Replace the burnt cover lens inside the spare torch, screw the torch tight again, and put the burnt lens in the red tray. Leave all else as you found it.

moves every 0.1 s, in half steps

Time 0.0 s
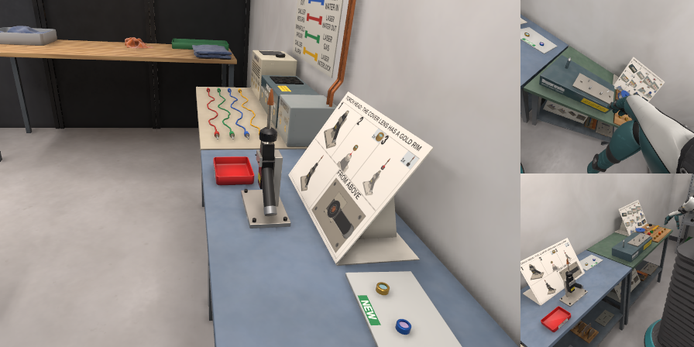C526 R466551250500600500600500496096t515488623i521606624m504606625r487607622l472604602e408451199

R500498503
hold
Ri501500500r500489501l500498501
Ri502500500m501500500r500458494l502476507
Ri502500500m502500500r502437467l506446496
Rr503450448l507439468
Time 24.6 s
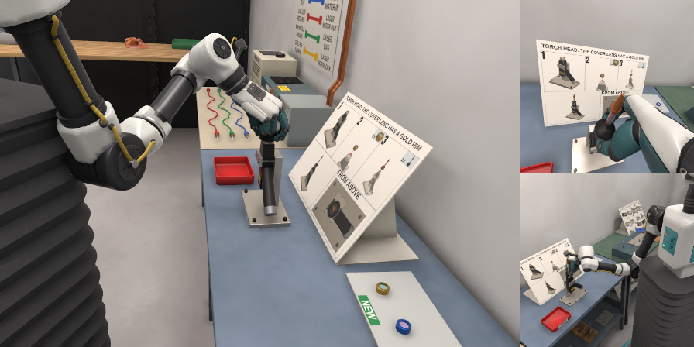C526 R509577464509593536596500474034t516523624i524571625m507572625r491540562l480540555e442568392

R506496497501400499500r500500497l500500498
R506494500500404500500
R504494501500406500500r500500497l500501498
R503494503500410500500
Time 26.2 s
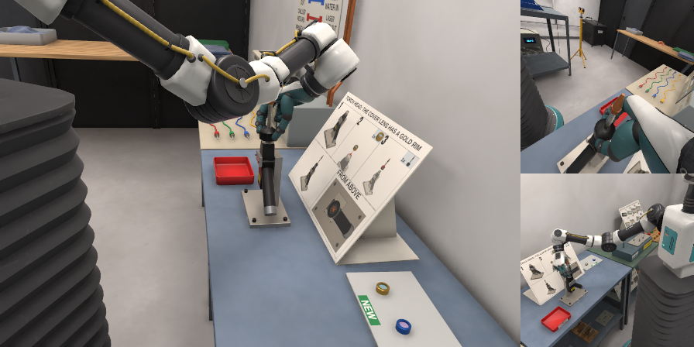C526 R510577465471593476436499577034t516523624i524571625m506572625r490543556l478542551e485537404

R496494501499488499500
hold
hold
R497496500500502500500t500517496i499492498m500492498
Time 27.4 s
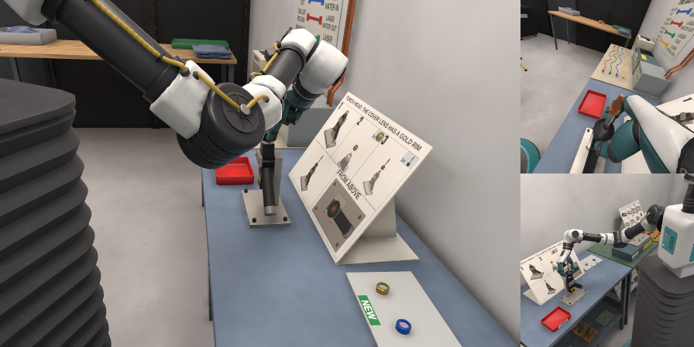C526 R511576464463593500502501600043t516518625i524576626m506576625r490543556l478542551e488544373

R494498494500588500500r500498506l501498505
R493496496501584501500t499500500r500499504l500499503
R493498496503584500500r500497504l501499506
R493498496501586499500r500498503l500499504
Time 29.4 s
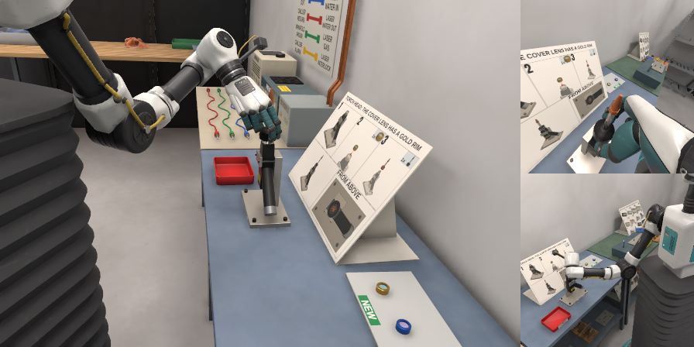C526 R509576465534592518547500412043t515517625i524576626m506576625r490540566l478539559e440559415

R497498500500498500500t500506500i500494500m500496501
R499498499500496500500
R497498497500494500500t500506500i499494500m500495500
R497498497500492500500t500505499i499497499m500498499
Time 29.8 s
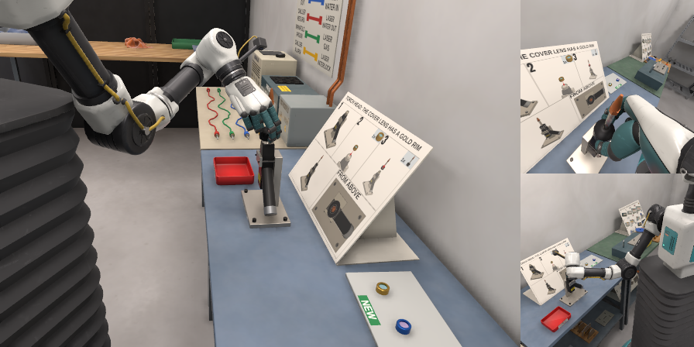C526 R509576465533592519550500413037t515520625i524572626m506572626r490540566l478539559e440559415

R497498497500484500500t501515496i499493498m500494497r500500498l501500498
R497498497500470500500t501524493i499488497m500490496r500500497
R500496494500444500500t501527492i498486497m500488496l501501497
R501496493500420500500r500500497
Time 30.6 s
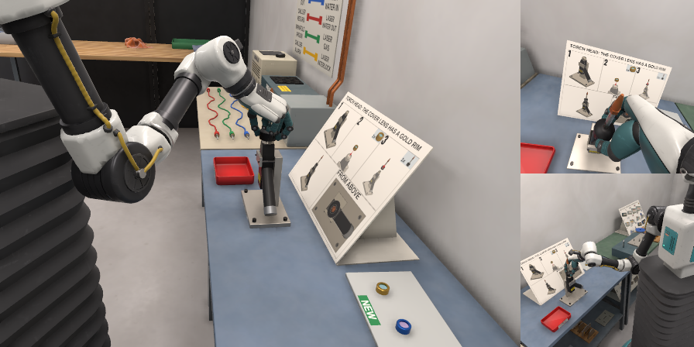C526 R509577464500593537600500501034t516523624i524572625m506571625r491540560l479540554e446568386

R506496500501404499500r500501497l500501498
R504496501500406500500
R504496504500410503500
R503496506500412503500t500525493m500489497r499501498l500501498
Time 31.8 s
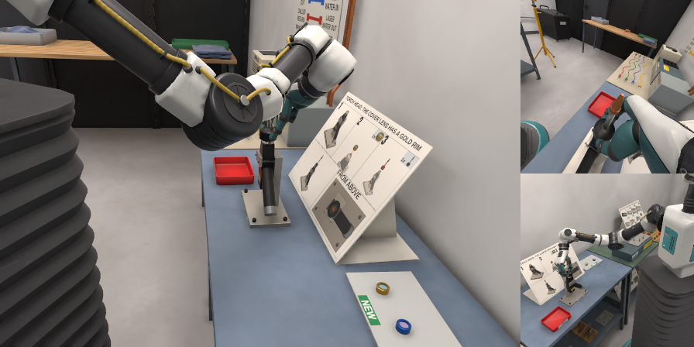C526 R511576465466593485460500592034t516523624i524572626m506571625r490543555l478542551e487543388

R496498507500422500500
R496496504499446499500
R496496501499472499500
R497496500499490499500
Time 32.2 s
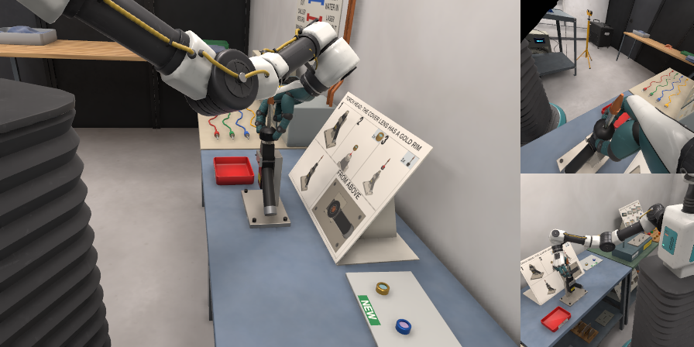C526 R511576465472593475432499573034t516523624i524571626m506571625r490543555l478542551e485536407

Rt499526492
hold
hold
Rt499517496i499491498m500493498
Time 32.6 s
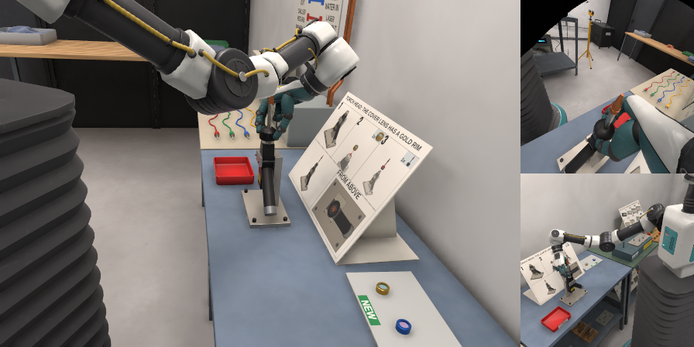C526 R510576465472593475432500573034t516523624i524571626m506571625r490543555l478542551e485536407

R497496500499506499500t500504500i500498500m500498500
R499496499499522499500t500499500i500502500m500501500
R501498496500540500500t500497500i500504500m500504500
R503498492500564500500t501497500i500505500m500505500
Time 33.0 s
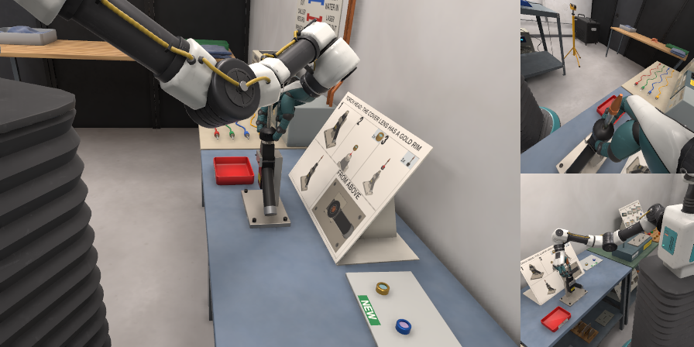C526 R511576465468593481448500585040t515519625i524574626m506573625r490543555l478542551e486539401

R500498489500584500500t501498500i500503500m500503500
R497496489500592500500t500498500r500499501l500499501
R494496491500592500500r500499502
R494496494500590500500t499500500i499499500r500498506l500498505
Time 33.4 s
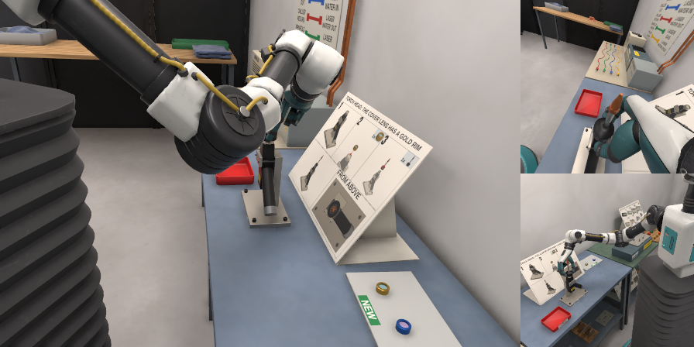C526 R511576464463593503511501599044t516517625i524577626m506575625r490542557l478541552e488544373

R494496494501588501500r500499504
R493496496503586500500r500498507
R493498496501586499500r500499505l501499503
R492498497500586500500
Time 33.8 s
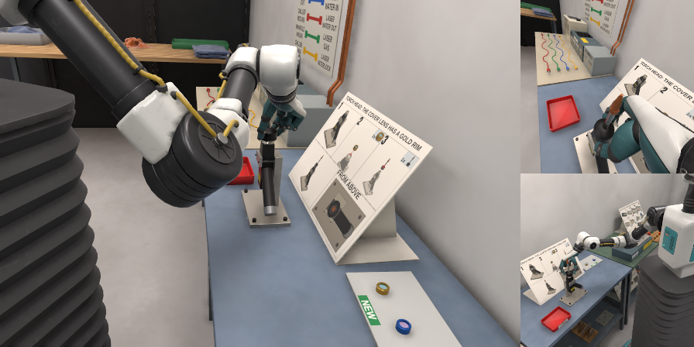C526 R510576464472593525567500574043t515518625i523576626m506575625r490540565l479539557e481549360

R493498499500588500500r500500502l501500502
R493500499500590500500l500500502
R493500499497594500500
R492500500497596500500l500500501
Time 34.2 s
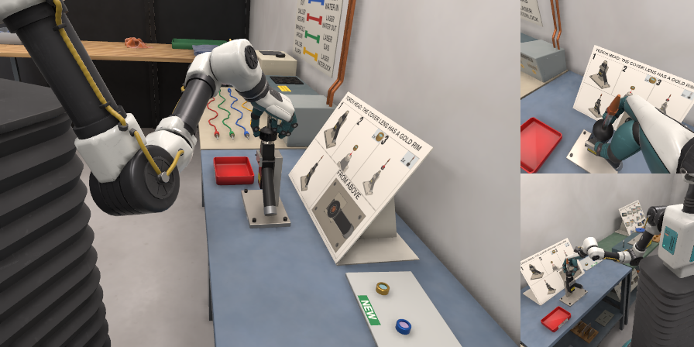C526 R510576464493592538598500517043t515518625i523576626m506575625r490540566l479539559e458565373

R489500503497600500500
R487502504497606500500
R489500506497612503500
R490500507499608501500
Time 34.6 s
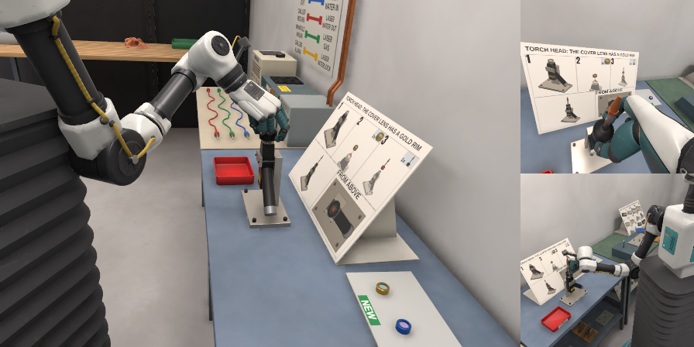C526 R509576464521592532583501444043t515518625i523576626m506575625r490540566l479539559e440567399

R490498507497594500500
R491498506497570500500
R496496504499546501500
R497496500499526501500
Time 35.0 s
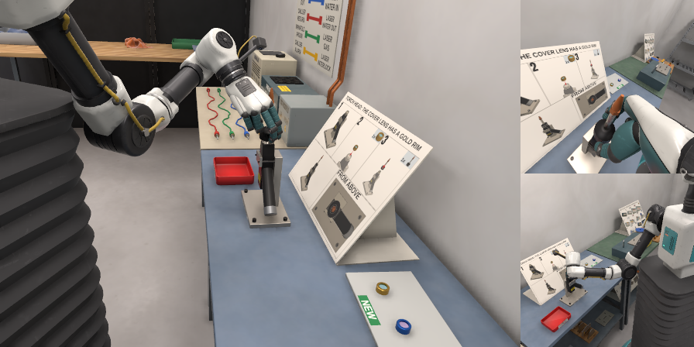C526 R509576465533593519549500413043t515518625i523576626m506575625r490540566l479539559e440560414

hold
hold
R497496500500500500500
hold
hold
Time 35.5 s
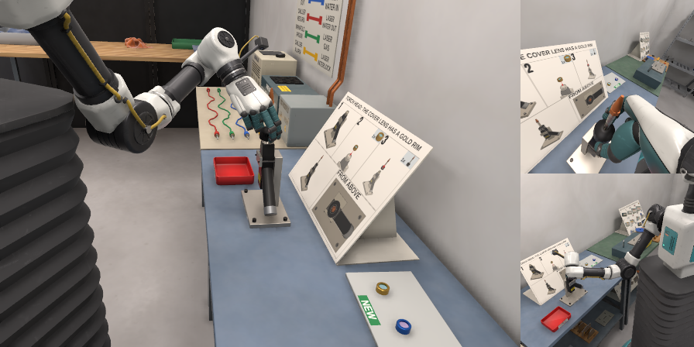C526 R509576465533593518547500412043t515518625i523576626m506575625r490540566l479539559e441559415

R497496500500498500500t500506500i500494500m501496501
R497496497500496500500
R497498497500496500500t500506500i500494500m500495500
R499498499500494500500t500502499i500498499m500498499
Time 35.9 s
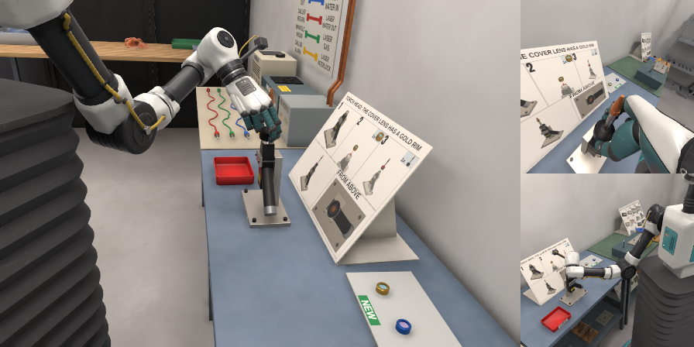C526 R509576465533593518549500413037t515520625i524572626m507572626r490540566l479539559e441559415

R499498499500484500500t500512497i500494498m500495498r500500499l500501499
R497498497500468500500t501522494i499489497m500491497r500500497l500500498
R499496496500444500500t502529492i498486497m499488496l501500497
R500496494500420500500i498486497m499488496r500500497l501501497
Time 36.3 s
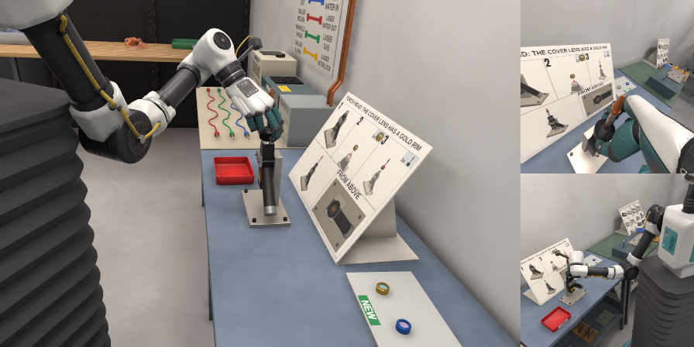C526 R509576465527593525568500427034t516522624i524571625m506571625r490540564l479539557e439563409

R504496493501402499500t502527492r500500497l501501497
R506496494501390499500t501526492r500500497
R504496496501392499500r500500497l500500498
R504496499500400500500
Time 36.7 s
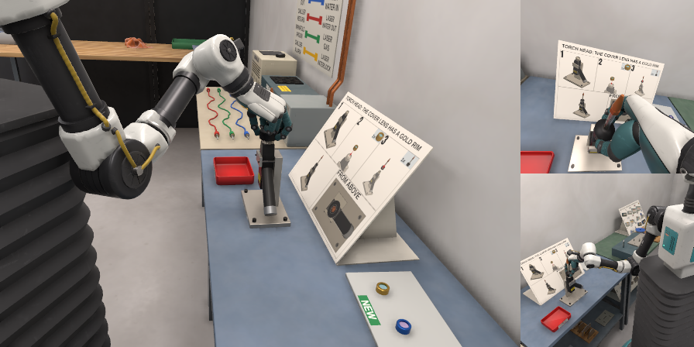C526 R509576464503593537600500492034t516522624i524571625m506571625r490540560l479540554e447568386

R504496501500402500500r500501497l500500498
R503496503500404500500
R501496504501408501500
R501496504501408501500r499501499l500501499
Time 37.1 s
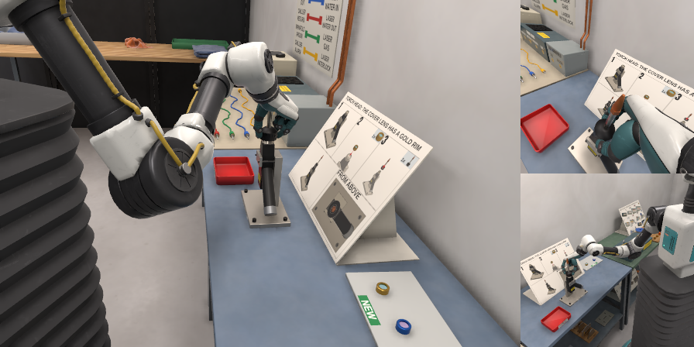C526 R510576464479593530581500558034t515522624i524571626m506571625r491541558l479540552e471558364

R501498504500412503500
R501498504500416503500
R500498506499414501500t502525493i498485496r500501499l500501499
R500498506500416500500
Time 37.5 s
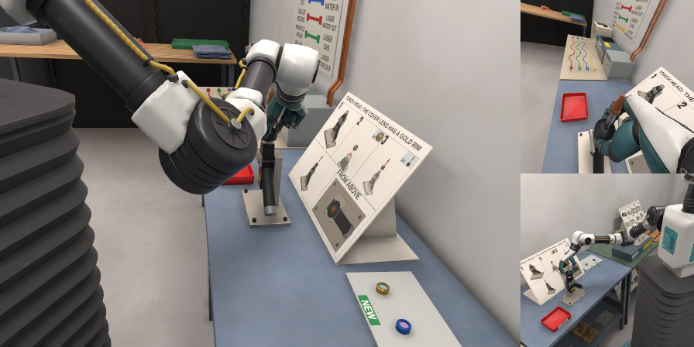C526 R510576464465593511531501595034t515523624i524571626m506571625r490542557l478541551e486545364

R500498506501410501500
R499498507501406501500
R497498506500406500500
R494498506500412500500
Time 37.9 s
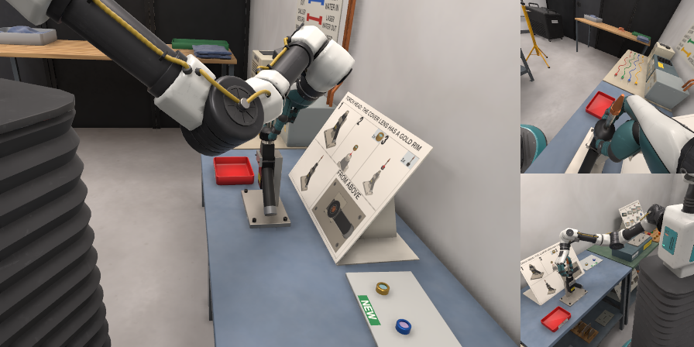C526 R510576465465593487466500594034t515522624i523571625m506571625r490542556l478542551e487543388

R493496504500424500500
R493496504499450499500
R494496500499474499500
R496496499
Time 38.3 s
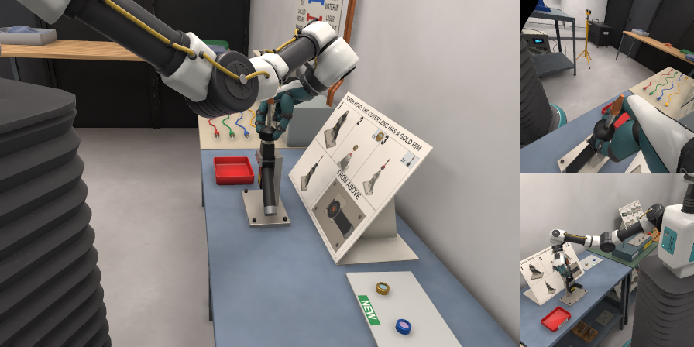C526 R510576465472592474433500574034t516522624i523571625m505570625r490542556l478542551e485536407

hold
hold
Rt500517496i499491498m501494498
R497496500501508499500t500503500i500499500m500499500
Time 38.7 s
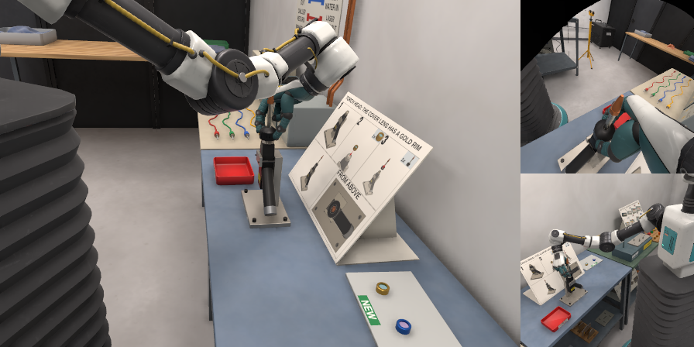C526 R510576465472592474432500573034t515521624i523571625m506570625r490542556l478542551e485536407

R499496499501522499500t500498500i500502500m500502500
R500496497500540497500t500497500i500504500m499504500
R501498493499564499500t501497500i500505500m500504500
R502498490500584500500i500503500m500502500
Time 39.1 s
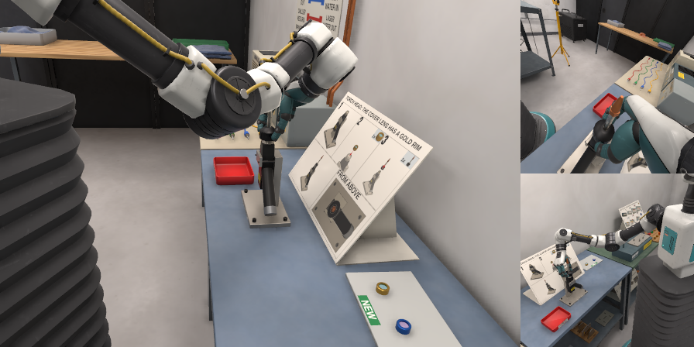C526 R510576465466593485462501592043t515517625i523575625m505574625r490542556l478542551e487541395

R500496489500592500500m500501500r500500501l500500501
R499496490501592501500t500501500m500501500r500500503l500498504
R496496493503590500500r500499503l500499503
R494496494501588499500
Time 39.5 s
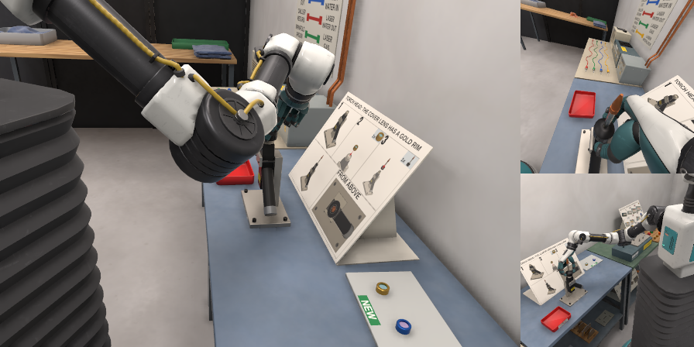C526 R510576464464593509527501596043t516517625i523576625m505575625r490541559l478540554e488544367

R493496496501586499500r500500502l500500502
R493498499503586500500r500500502
R493498499500586500500
R494500497500588500500r500500502l501500502
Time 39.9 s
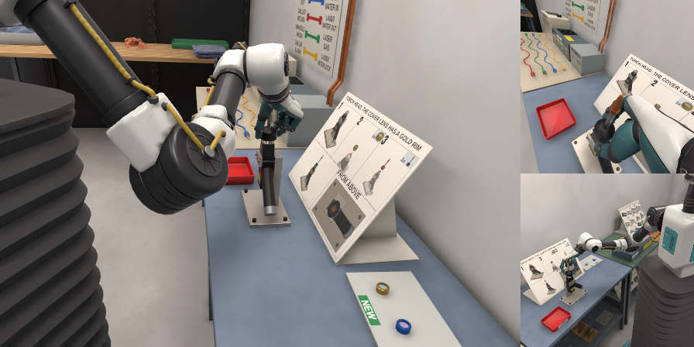C526 R509576464476593529578500563043t516517625i523576625m505575625r490541561l478540556e477553361

R493500499499590499500m501501501r500500502
R493500499499594499500r500500502
R492498500497598500500m501500500r500500502l500500502
R489500500497600500500r500500502
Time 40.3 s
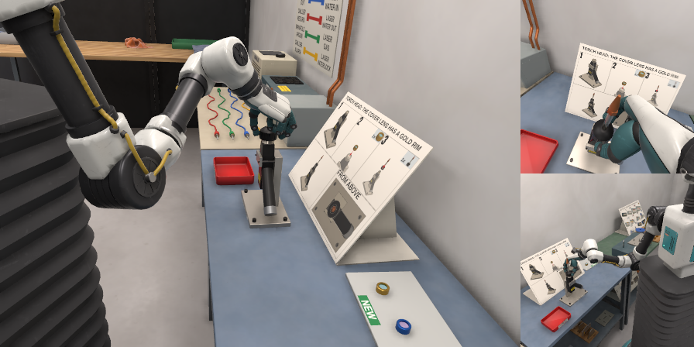C526 R509576464500592538600500498043t516517625i523576625m506576625r490541564l478540558e452567380

R489502503497604500500
R489502506497610500500r500499501l500499501
R487498507497610500500r500499501
R490496507497594500500
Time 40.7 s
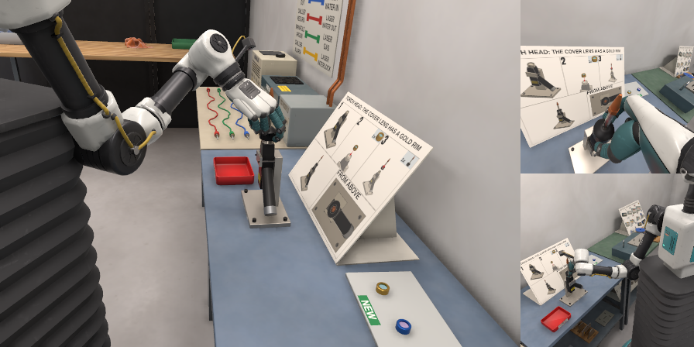C526 R509576464527592528571500430043t516517625i523576625m507575625r490540565l478539559e438565405

R493496504497570500500
R494494503499546501500l501500500
R496494501499526501500
hold
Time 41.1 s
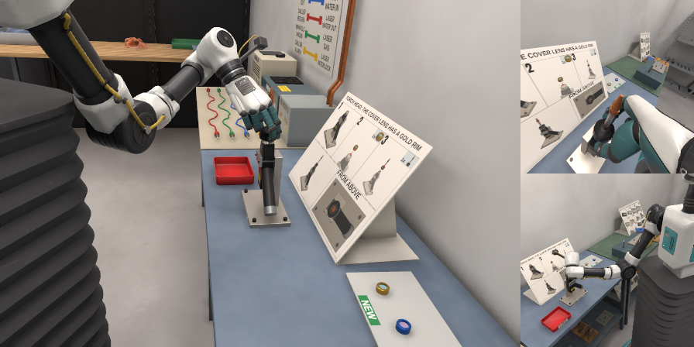C526 R509576465533593517547500412043t516517625i523576625m507575625r490540566l479539559e440559415

R496498499500502500500
hold
hold
R497496500500498500500t499506500i500495500m500495500
R497496500500496500500
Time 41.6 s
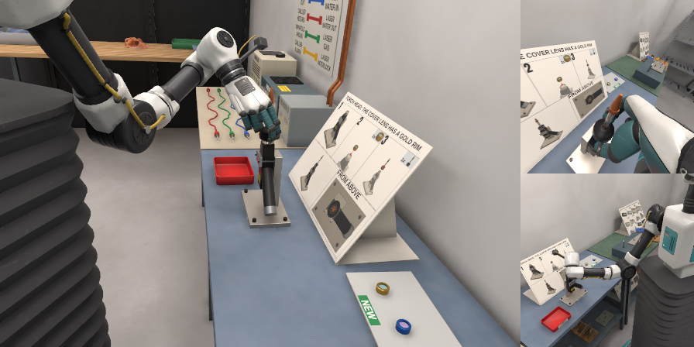C526 R508576465533593518547500412041t515518625i523575625m507574625r490540566l479539559e440559415

R499494499500494500500t500506500i500495500m500495500
R499494499500492500500t500505499i500497500m500498500
R499494499500484500500t501515496i500493498m499494498r500500498l500500498
R499496499500470500500t502525493i499489497m499490496r500500497
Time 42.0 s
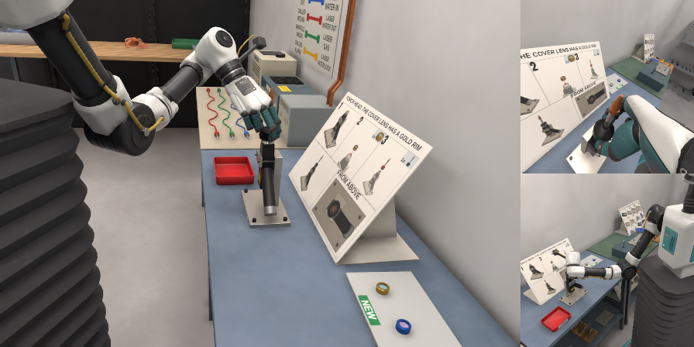C526 R509576465531593520553500415036t515521625i523573626m506572626r490540565l479539559e440560414

R501496496500444500500t502526493i499487497m499488496l500500497
R503496494501420499500t502526493i499486497m500487496r500500497
R506496494501400499500r500500497l501501498
R507496493501390499500t502526492l501501498
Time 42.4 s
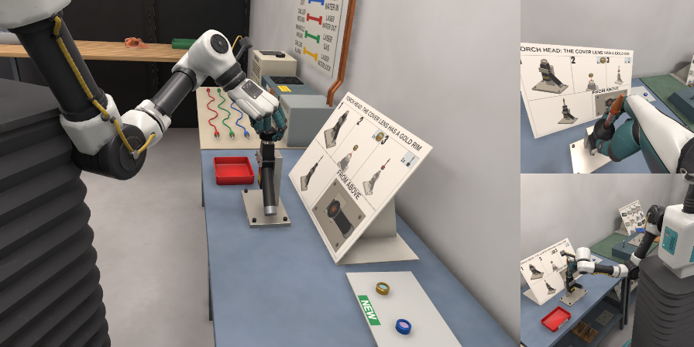C526 R509576464517593533589501454034t515522624i524571625m506571625r490540561l479540556e440566399

R507496496501392499500r500500497l500501498
R507496499500398500500
R506496500500404500500r500501497l500500498
R504496501500408500500
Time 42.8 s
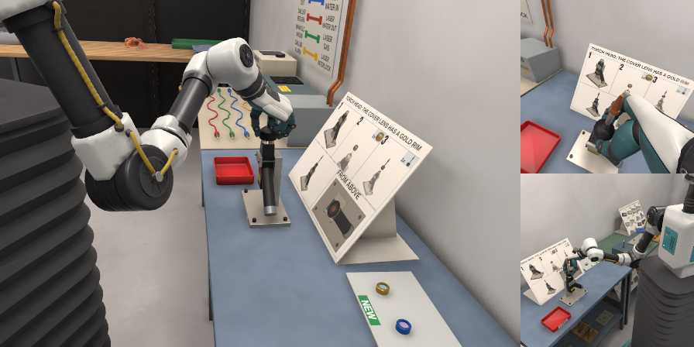C526 R509576464490593536596500527034t516522624i524571625m506571625r490540558l479541554e459565374

R503496503500410500500l500501498
R503496503500410500500
R501496504501414501500i498487497r499501499
R501496504500416503500
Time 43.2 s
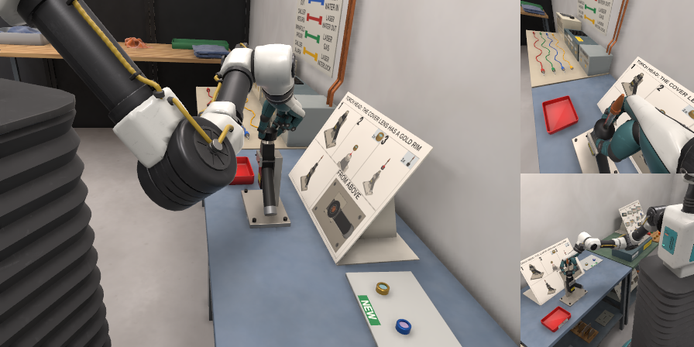C526 R510576464470593522559500580034t515523624i524572625m506572625r490541557l478541552e481550360

R503498506500416503500
R503498506500416500500r500501499l500500499
R500498506500412500500
R499498507500408500500
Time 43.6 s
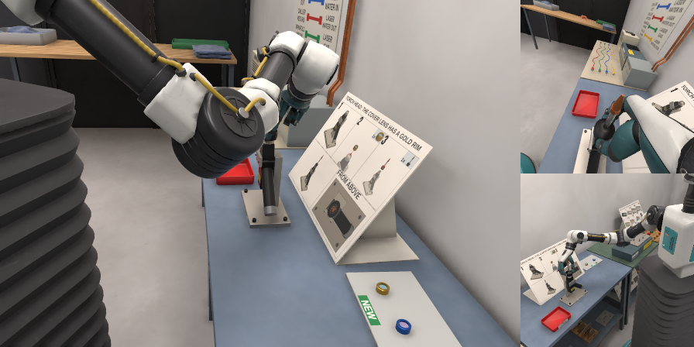C526 R510576464463593500502501600034t515523624i524572625m506572625r490542556l478542551e488544373

R499498507500406500500
R496498507500408500500
R493496504500422500500
R493496501500448500500
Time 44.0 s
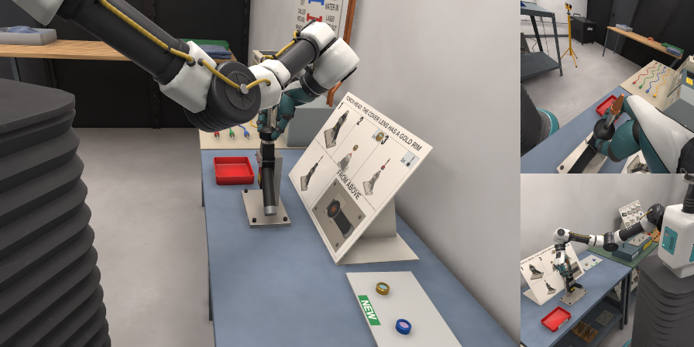C526 R510576465469593479442499581034t516523624i524571625m506571625r490543556l478542551e486539401

R494496500499472499500
hold
R496496499499498499500
hold
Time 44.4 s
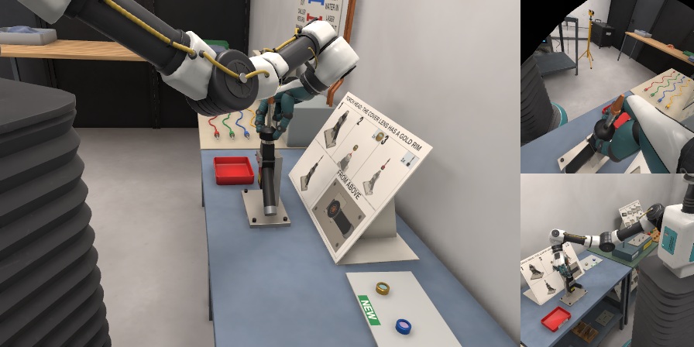C526 R510576465472593474432500573034t516522624i524571625m506571625r490543556l478542551e485536407

hold
R496496499500502500500t501517496i499492498m500492498
R496496499500506500500t500504500i500498500m500498500
R497496497500520500500t500499500i500502500m500502500
R499496496500538500500t500497500i500504500m500504500
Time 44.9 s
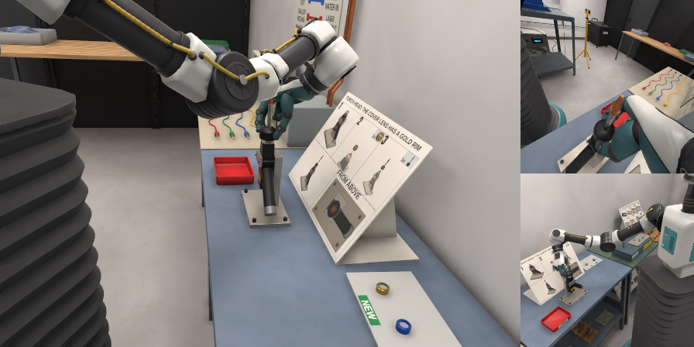C526 R510576465471593476436500577037t515520625i524572626m506572625r490543556l478542551e485538404

R501498493499564499500t501498500i500504500m500504500
R502496490499586499500t501498500
R500496489501594499500r500500501l500500501
R497496491503592500500t500499500r500500503l500499504
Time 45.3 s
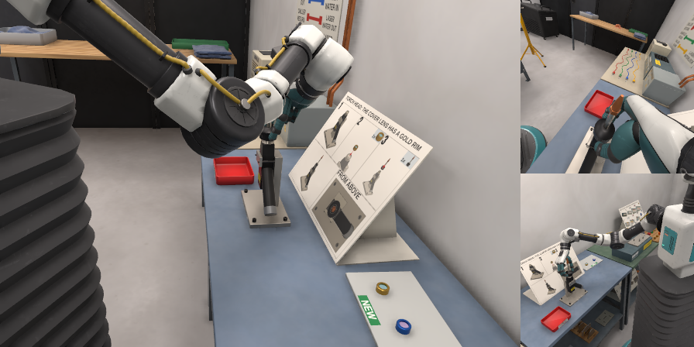C526 R511576464464593494486501599043t516518625i524576626m506576625r490543556l478542551e488544379

R496496493501590501500r500499504l500499503
R494496494501588501500r500499502
R493496499501586499500r500500502l501500502
R493498499501588499500r500500502
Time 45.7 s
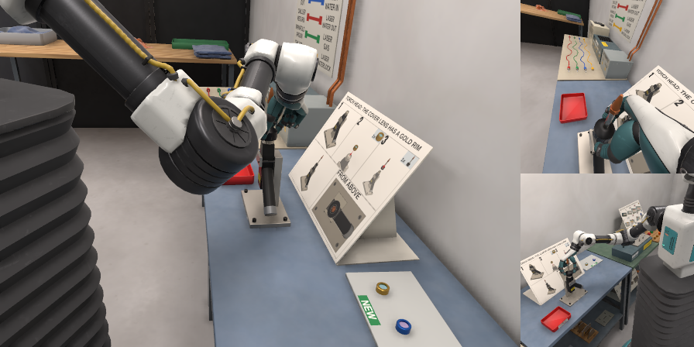C526 R510576464467593518549501587044t516517625i524576626m506576625r490542559l478541554e484547361

R494498497500586500500
R493500496500588500500t500501500r500500502l500500502
R493500499500590500500r500500502
R492500500499594499500r500500502
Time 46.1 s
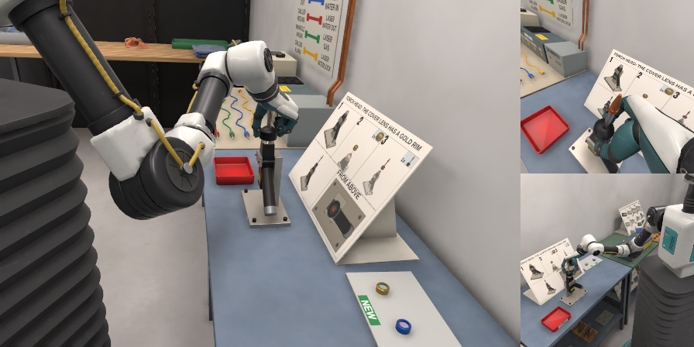C526 R509575464484592535591500542043t516518625i524576626m506576625r490542562l478541557e465562368

R492500500497598500500t499500500r500500502l500500501
R490500501497602500500
R489500503497602500500r500500502
R487500504497608500500r500498502l501499502
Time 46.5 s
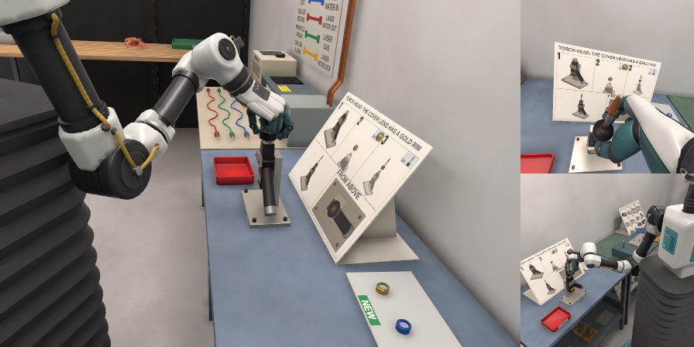C526 R509576464511592537596500471043t515518625i524576626m506576625r490542564l478541558e442568392

R489500506497610500500
R491498508497594500500r500499501l500499501
R494496506499572501500l500499500
R494496503499546501500
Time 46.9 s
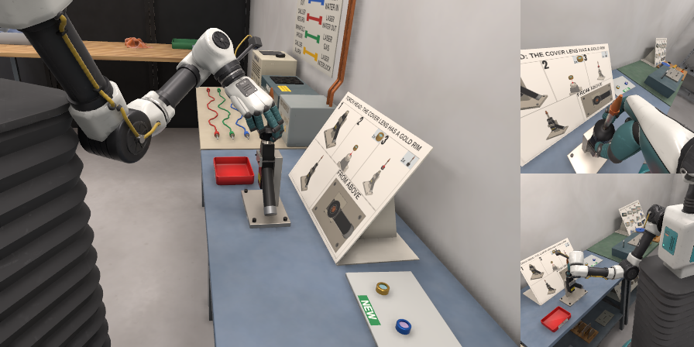C526 R509576465531592522557500418043t515518625i524576626m506576625r490540566l478539559e440561412

R494496500499524501500
R494496500499510501500
hold
R496496499500500500500
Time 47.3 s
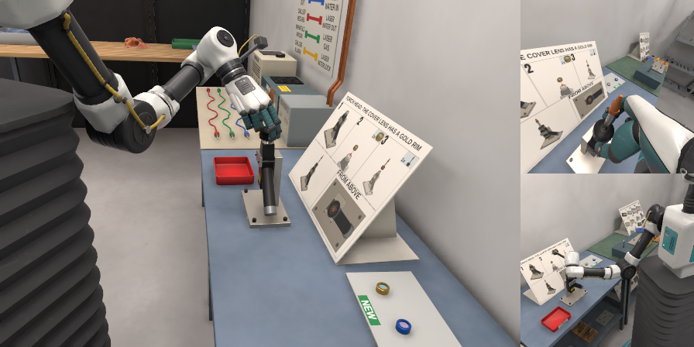C526 R508576465533593518547500412043t515518625i524576626m506576625r490540566l479539559e441559415

hold
hold
R497498500500498500500t500505500i500494500m500495500
R497498500500496500500
R497498500500496500500t500505500i500494500m500495500
